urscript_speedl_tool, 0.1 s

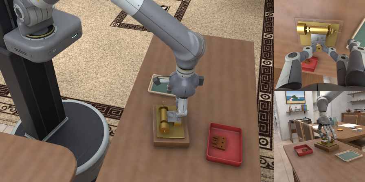R 158 788 731, 0 100 1, 1 -1 100, 17, tips 0 -23 176, 30 98 176, 0 18 178, -30 95 176. Camera 898, 0 69 72, 100 0 0

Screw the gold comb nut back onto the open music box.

speedl(in_tool([0.012, -0.010, 0.009, 0.00, 0.00, 0.00]), a=5)
rq_move(251)
set_thumb([0.000, 0.000, 0.000])
set_index([0.000, 0.000, 0.000])
set_middle([0.000, 0.000, 0.000])
set_ring([0.000, 0.000, 0.000])
